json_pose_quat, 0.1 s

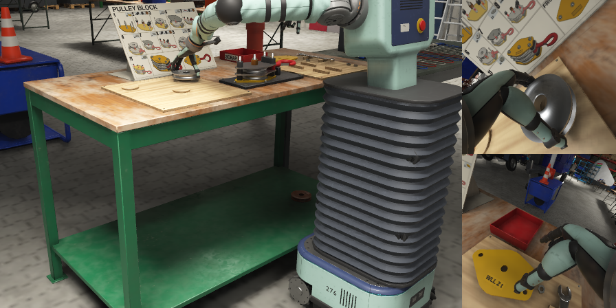R 633 -212 993, 0 44 -90, 100 0 0, 57, tips 13 -8 104, 13 86 105, 5 37 62. L 593 398 881, 0 0 -100, -98 -20 0, 81, tips 13 18 99, 18 -95 101, 3 -93 104. Base. Camera -866 1477 1248, 70 -62 -35, -66 -75 1
{"right": {"position": [0.633, -0.212, 0.993], "rotation": [0.159, -0.688, -0.691, -0.157], "gripper": 0.057, "thumb": [0.013, -0.008, 0.104], "index": [0.013, 0.086, 0.105], "middle": [0.005, 0.037, 0.062]}, "left": {"position": [0.593, 0.398, 0.881], "rotation": [0.001, 0.774, -0.633, 0.001], "gripper": 0.081, "thumb": [0.013, 0.018, 0.099], "index": [0.018, -0.095, 0.101], "middle": [0.003, -0.093, 0.104]}, "base": [0.000, 0.000, 0.000]}

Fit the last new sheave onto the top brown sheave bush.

{"right": {"thumb": [0.013, -0.007, 0.104]}, "left": {"position": [0.593, 0.398, 0.886], "rotation": [0.000, 0.774, -0.633, 0.001], "gripper": 0.080, "thumb": [0.012, 0.005, 0.103], "index": [0.017, -0.080, 0.105], "middle": [0.003, -0.085, 0.105]}}
